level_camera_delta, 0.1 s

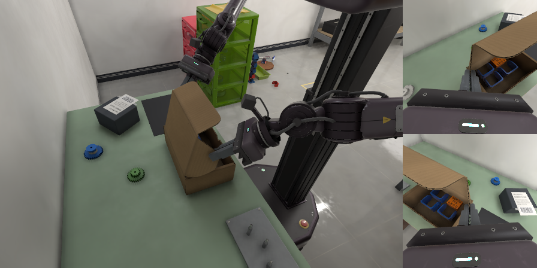R -64 419 629, -52 63 -58, -82 -16 55, 2. L 36 420 367, -77 63 9, 23 15 96, 2. Base. Camera 1396, 0 69 72, 100 0 0

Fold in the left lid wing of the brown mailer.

R513503491492527499498 L503505515507474504498 B500500500
